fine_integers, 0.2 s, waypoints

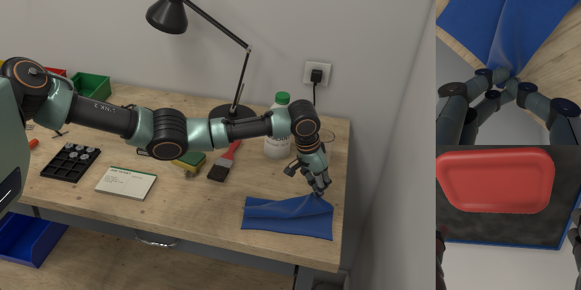R 655 -237 203, 34 -15 -93, 2 99 -15, 126, tips 0 -75 146, 12 74 147, -12 74 147. L 668 520 76, 27 11 -96, -72 69 -12, 0, tips 0 6 145, 12 -7 147, -12 3 145. Camera 639 -388 877, -21 77 -61, 96 27 1
65473,-23716,20333,-33,27862,-2123,12610,0,-7492,14557,1151,7365,14673,-1152,7365,14673,66815,52045,7604,-11357,26116,-54,0,0,595,14472,1152,-700,14730,-1152,264,14484

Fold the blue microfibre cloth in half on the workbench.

65491,-23714,20310,-32,27864,-2123,12610,0,-7487,14559,1151,7360,14675,-1152,7360,14675,67845,50617,8335,-8280,27030,182,0,0,-657,13840,1152,568,14165,-1151,1027,14095
